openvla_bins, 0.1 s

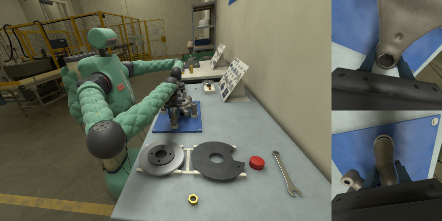R 55 36 950, 12 88 46, -99 7 14, 43. L 102 -97 1207, 12 89 45, -99 14 -1, 51. Base. Camera 535, -12 -88 -45

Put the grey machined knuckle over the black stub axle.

128 129 129 128 128 128 76 128 129 129 128 128 128 96 128 128 128
